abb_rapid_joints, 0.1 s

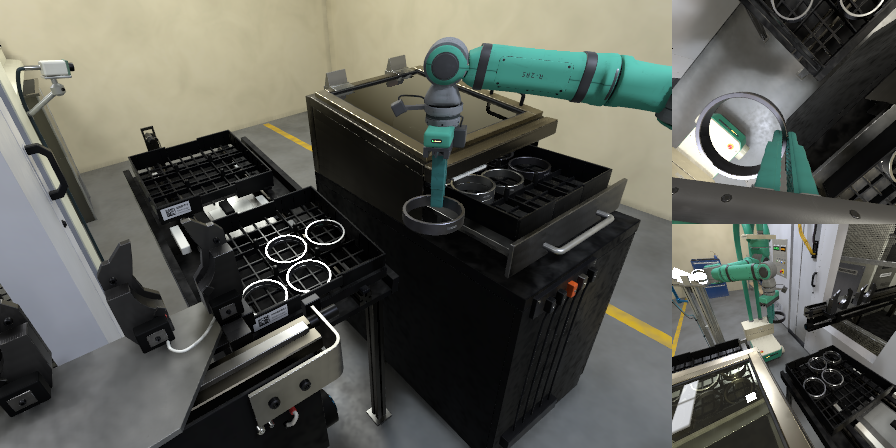R joints 64 87 -83 104 -90 97 5, 605 -152 998, -1 2 -100, 58 -81 -2, 7. Camera 79 409 1429, 73 -43 -54, -55 -83 -9
MoveAbsJ [63.7,86.6,-82.8,103.9,-90.2,97.4,4.5], vmax, fine, tool0;
g_MoveTo 7.4;

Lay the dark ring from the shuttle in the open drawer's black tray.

MoveAbsJ [66.1,86.4,-83.6,99.0,-91.1,96.7,-4.3], vmax, fine, tool0;
g_MoveTo 0.0;
